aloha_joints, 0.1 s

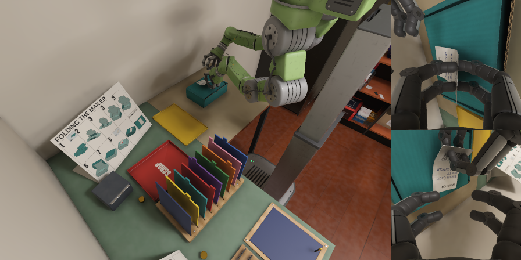R joints 4 18 36 29 80 -102 -66, 605 -52 928, 7 74 -67, 0 67 74, 45, tips 18 -31 130, 18 31 131, -18 30 130, -18 -31 131. L joints -29 -26 67 46 3 -63 41, 542 -6 880, 57 -10 -82, -81 14 -58, 0, tips 19 6 131, 18 -5 127, -18 -5 127, -18 6 129. Torso joints 811. Base. Camera -154 837 1680, 46 -47 -76, -72 -70 0
[-0.513, -0.459, 1.168, 0.797, 0.048, -1.092, 0.724, 0.00, 0.019, 0.006, 0.131, 0.018, -0.005, 0.127, -0.018, -0.005, 0.127, -0.018, 0.006, 0.129, 0.078, 0.306, 0.636, 0.514, 1.402, -1.786, -1.151, 0.36, 0.018, -0.031, 0.130, 0.018, 0.031, 0.131, -0.018, 0.030, 0.130, -0.018, -0.031, 0.131, 0.811, 0.000, 0.000, 0.000]

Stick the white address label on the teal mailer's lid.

[-0.522, -0.472, 1.152, 0.802, 0.030, -1.065, 0.734, 0.00, 0.019, -0.008, 0.122, 0.018, 0.019, 0.103, -0.018, 0.019, 0.105, -0.018, -0.018, 0.109, 0.001, 0.311, 0.597, 0.523, 1.363, -1.684, -1.165, 0.36, 0.018, -0.031, 0.130, 0.018, 0.031, 0.130, -0.018, 0.031, 0.130, -0.018, -0.031, 0.130, 0.812, 0.000, 0.000, 0.000]
